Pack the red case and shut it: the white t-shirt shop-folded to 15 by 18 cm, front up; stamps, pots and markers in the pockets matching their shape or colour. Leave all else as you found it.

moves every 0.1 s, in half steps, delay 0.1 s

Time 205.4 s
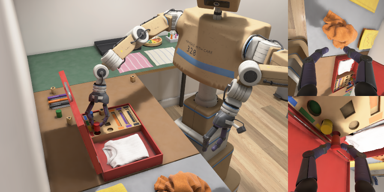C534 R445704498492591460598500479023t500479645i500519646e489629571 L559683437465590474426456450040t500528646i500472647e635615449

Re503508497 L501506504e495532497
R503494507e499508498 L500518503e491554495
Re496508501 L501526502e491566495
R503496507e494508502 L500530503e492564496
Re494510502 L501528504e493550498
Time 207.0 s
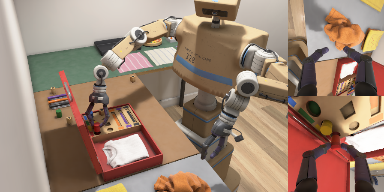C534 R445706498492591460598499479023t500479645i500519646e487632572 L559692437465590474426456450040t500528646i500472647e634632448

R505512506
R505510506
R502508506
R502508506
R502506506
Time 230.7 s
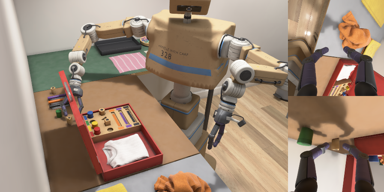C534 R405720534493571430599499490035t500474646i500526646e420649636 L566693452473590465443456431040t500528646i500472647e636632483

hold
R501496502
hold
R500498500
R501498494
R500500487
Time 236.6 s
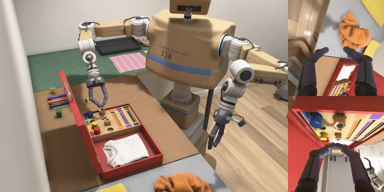C534 R447700526528571435592500539000t500493646i500505647e419643627 L566693452473590465443456431040t500528646i500472647e636632483

R510538490
R503534500
R501522502
R501510502
hold
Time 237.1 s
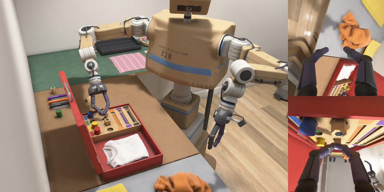C534 R449708523528571436592500540000t500493646i500504647e419647623 L566692452473590465443456431040t500528646i500472647e636632483

hold
hold
R499484508t500506497i500490495
R495468517t500496499i500502498
R489454527500504500500t500486500i500516500
R486450534503506500500t500483501i500520501
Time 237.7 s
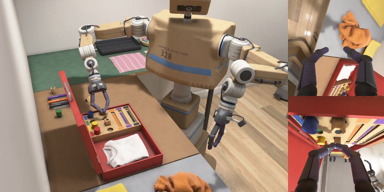C534 R448704525528571435592500539000t500490645i500506645e419646624 L566693452473590465443456431040t500528646i500472647e636632483

R485462538511512501500t500487501i500517501
R486474540517520502500
R485484538520524502500
R485488538520524502500
R485490538521522504500
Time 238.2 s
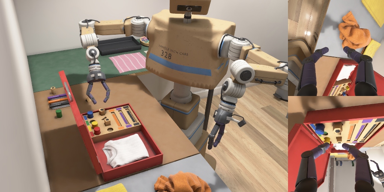C534 R443698535517579441597497525033t500475646i500525646e418640630 L566693452473590465443456431040t500528646i500472647e636632483

R485492538521522504500
R482494538519524505500e499474486
R480494536519524505500
R479494535520524502500
R482496535520524502500
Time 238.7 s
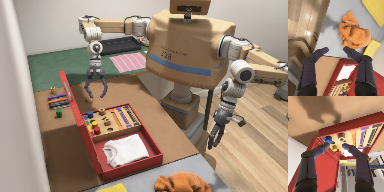C534 R438696544503588452600498503034t500475646i500525646e418635629 L566693452473590465443456431040t500528646i500472647e636633483

R485498535520524502500
R486498534521522501500e502466478
R485498533522522495500e505460478
R481498531522522492500e505464481
R481500533522520492500e505472483
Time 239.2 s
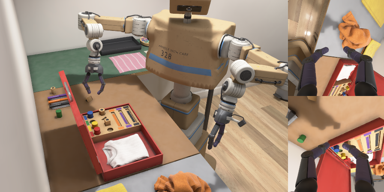C534 R433697553497595469598498482034t500475646i500525646e419628625 L566693452473590465443456431040t500528646i500472647e636632483

R479502535522520492500e503476487
R480504536522520492500e503480487
R478504536522520492500e505480483
R478506533522520492500e505478483
R479510532522520492500e505482478
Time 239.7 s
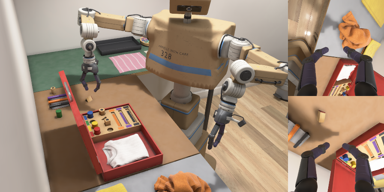C534 R427698562500599488593496464034t500475646i500525646e419622623 L566693452473590465443456431040t500528646i500472647e636633483

R481512528521520494500e506484475
R480512526522520492500e506484472
R480512523522520492500e508484465
R482514522522520492500e510486458
R482516519521518491500e512490452
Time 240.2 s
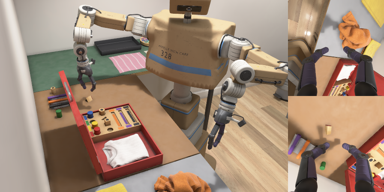C534 R422702570507599507585498447034t500475646i500525646e421618617 L566692452473590465443456431040t500528646i500472647e636632483

R483518517522512490500e516494441
R483526514524506486500e521504424
R482534512524502486500
R483540508521500485500
R487538506520500486500
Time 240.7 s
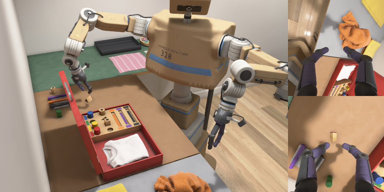C534 R418709573520594527580500440034t500475646i500525646e425618601 L566693452473590465443456431040t500528646i500472647e636632483

R491530505515500490500
R494520502509500495500
R498510504503500497500
hold
hold
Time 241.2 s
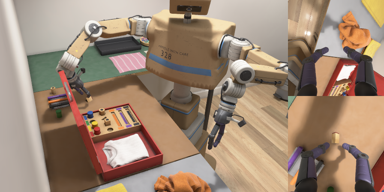C534 R416716574527590535580500440034t500475646i500525646e431628586 L566693452473590465443456431040t500528646i500472647e636632483

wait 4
R504498505
hold
hold
hold
R503504507
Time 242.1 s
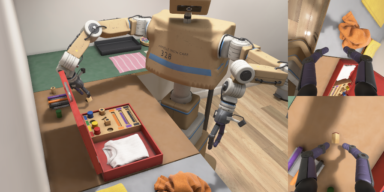C534 R416716574526590535580500440034t500475646i500525646e431628586 L566693452473590465443456431040t500528646i500472647e636632483

R506514511
R510524515
R510528515
R510528515
R510526512
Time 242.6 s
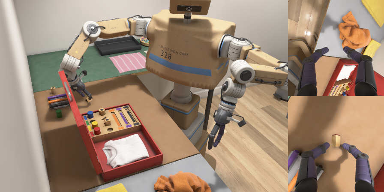C534 R417721576527590535580500440034t500475646i500525646e429630589 L566693452473590465443456431040t500528646i500472647e636632483

R509518511
R506510508
R504504505
hold
hold
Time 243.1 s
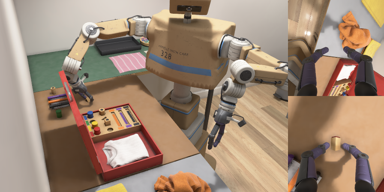C534 R418725578527590535580500440034t500475646i500525646e428632591 L566693452473590465443456431040t500528646i500472647e636632483

hold
Rt500505500i500495500
hold
Rt500506500
Rt500505500i500495500
Rt500505500
Rt500505500i500495500
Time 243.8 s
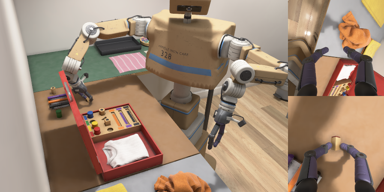C534 R418725578526590535580500440020t500482646i500519646e428632591 L566693452473590465443456431040t500528646i500472647e636632483

Rt500505500i500495500
Rt500501500i500499500
Rt500504498i500495498
Rt500506497i500492496
Ri500492497
Rt500506498i500492497
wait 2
R503494503498500501500
R503492503
R503490503497500503500
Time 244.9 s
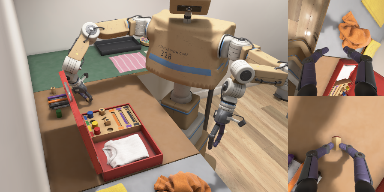C534 R418725578526590535580500440012t500487646i500515646e428632591 L566693452473590465443456431040t500528646i500472647e636632483

R503488503
R503488503497500503500
R504488505i500496499
R504492505498500501500i500498500
hold
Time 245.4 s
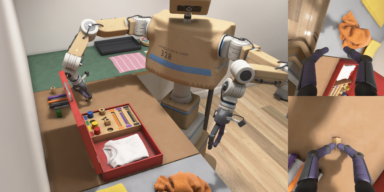C534 R418723578525591533580500441002t500491644i500509644e426629595 L566693452473590465443456431040t500528646i500472647e636632483

Rt500502500i500498500
Ri500497500
hold
Rt500503499i500497499
R501496502t500502499
R501488502497494500500t500501500i500499500
R503478503496486498500t500498500i500501500
R504478505494478499500t500496500i500504500
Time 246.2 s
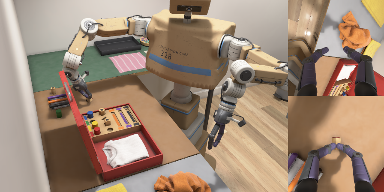C534 R418721578524591533581500442000t500493644i500507644e426628595 L566693452473590465443456431040t500528646i500472647e636632483

R504484505492472499500t500483501i500517501
R504488505490470498500t500475502i500525502
R503490503490468498500t500479501
R504492505492468499500i500513501
R505492506492468499500t500496500e499482511
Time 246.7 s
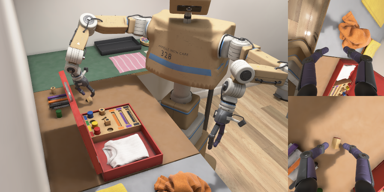C534 R419718578518593531593495463043t500469646i500529646e425624600 L566693452473590465443456431040t500528646i500472647e636632483

R505494506490468498500i500503500e498480514
R504494505489470499500t500499500
R504496505492470499500
R502496506492470499500
R504496505490468498500
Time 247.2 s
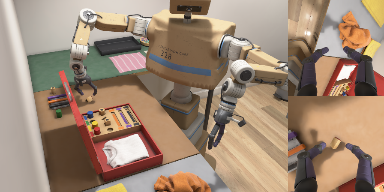C534 R419717579510596527599492491054t500465646i500535647e424619604 L566692452473590465443456431040t500528646i500472647e636632483

R505496506489468499500
R504498505489468499500e492506525
R501498504490468498500
R501498504492470499500
R503496503492470499500
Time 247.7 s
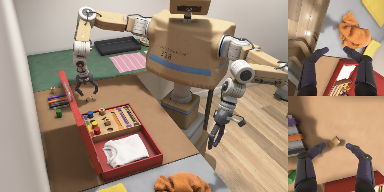C534 R420717580505598521597491520054t500464646i500535647e422619611 L566693452473590465443456431040t500528646i500472647e636633483

R503498503492470499500
R501500504490468498500e493508523
R501500504490468498500
R501502504490468498500e493514523
R501502502490468500500
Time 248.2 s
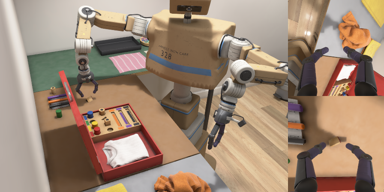C534 R420717580501599514588492547054t500464646i500535647e421620617 L566692452473590465443456431040t500528646i500472647e636632483

R503502503490470500500
R503502503489470499500e496518524
R503504503490470498500
R501504504492470499500
R501502502492474499500
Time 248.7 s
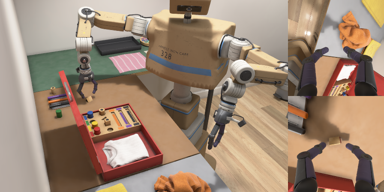C534 R420719580500600505571497570054t500464646i500535647e419623624 L566693452473590465443456431040t500528646i500472647e636633483

R503502503494482499500
R501500502497488500500
Re498510504
hold
hold
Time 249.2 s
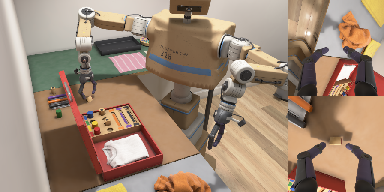C534 R420719580500600501560499580054t500464646i500535647e419624627 L566692452473590465443456431040t500528646i500472647e636632483

hold
hold
hold
R500498500
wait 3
R501500502t500502500i500497500
R501502502t500505499i500492499
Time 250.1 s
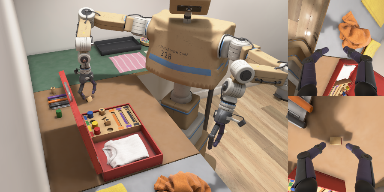C534 R420720580500600501560499580054t500464646i500535647e419625627 L566693452473590465443456431040t500528646i500472647e636633483

R501506502t500502500i500498500
R503510500t500505499i500493499
R503512500t500501500i500501500
R501510502e497516497
R501506502t500499501e497516503
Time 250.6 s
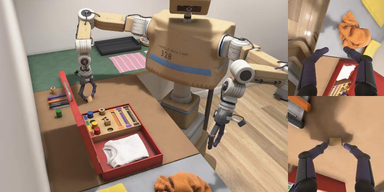C534 R420722580500600501560499580043t500469645i500529646e419626626 L566693452473590465443456431040t500528646i500472647e636633483

Re499512498
R503500500
hold
hold
hold
Rt500505500i500496501
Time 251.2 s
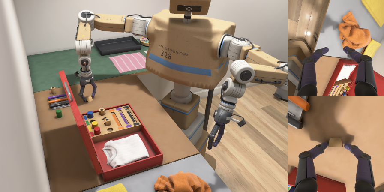C534 R420723580500600501560499580046t500469646i500531646e418628627 L566693452473590465443456431040t500528646i500472647e636632483

hold
Rt500506500i500495500
Rt500506500i500494500
Rt500506500i500494500
Rt500503499i500495499
Ri500494498
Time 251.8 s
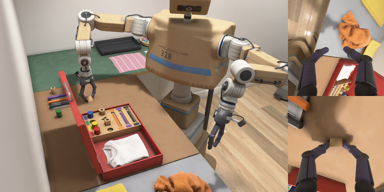C534 R420723580500600501560499580034t500476647i500527647e418628627 L566693452473590465443456431040t500528646i500472647e636632483

hold
hold
Rt500504499i500496499
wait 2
R503496503496500501500
R503496503491500505500
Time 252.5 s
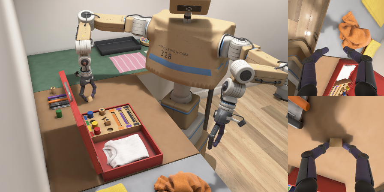C534 R420723580500600501560499580035t500475646i500526647e418628627 L566693452473590465443456431040t500528646i500472647e636632483

R504496505488500510500
R505496506486500511500
R505496509482498512500
R505496509479500515500
R508496509480500516500
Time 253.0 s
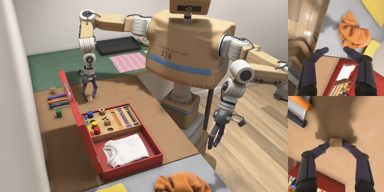C534 R420723581491599488559515580034t500475646i500526647e419630636 L566693452473590465443456431040t500528646i500472647e636632483

R509496508479500515500
R508496509477500516500
R506498511477500516500
R508498509480500516500
R506498508480500514500
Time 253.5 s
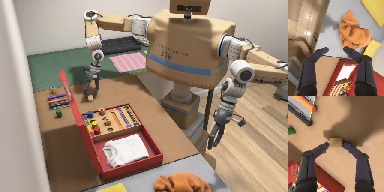C534 R422723582477592469555538574034t500475646i500526647e422635650 L566692452473590465443456431040t500528646i500472647e636632483

R508498507482500512500
R505498506485500510500
R504498505489500509500
R503498503492500506500
R503498503
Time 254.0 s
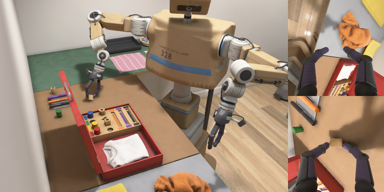C534 R422722583468585458551553568034t500475646i500526647e426638661 L566692452473590465443456431040t500528646i500472647e636632483

hold
hold
Rt500501500i500504500
R501498502498500501500t500501500
Rt500501500
Rt500500499i500504500
